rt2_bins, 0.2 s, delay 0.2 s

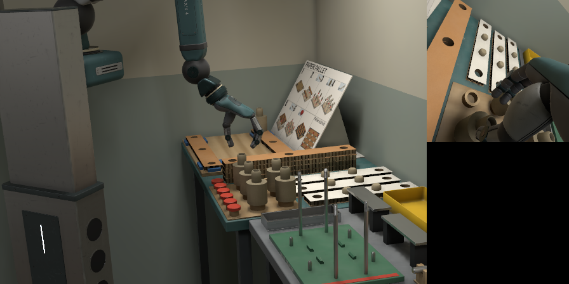R 211 -424 121, 0 0 -100, 30 -95 0, 47, tips 15 15 124, 21 77 126, 4 78 125. Base. Camera -1253 -1202 563, 83 49 -25, 50 -87 -6

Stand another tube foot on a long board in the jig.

0 128 128 128 128 128 128 129 128 128 128 128 128 128 128 128 128 128 128 128
